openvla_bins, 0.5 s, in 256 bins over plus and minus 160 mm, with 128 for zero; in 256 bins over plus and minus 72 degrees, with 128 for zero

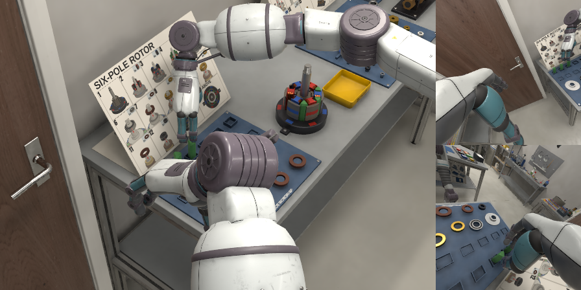R -74 -41 1621, 0 70 72, -14 71 -69, 29, tips 21 33 153, 34 82 155, 9 82 154. L -63 123 1004, 0 70 72, 86 37 -36, 119, tips 21 14 152, 30 -130 154, 6 -130 154. Camera 1242, 0 -70 -72

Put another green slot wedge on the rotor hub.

128 147 148 128 130 131 41 128 132 128 128 123 128 128 124 128 128 128 128 128 128 128 255 128 128 128 128 128 128 128 128 128
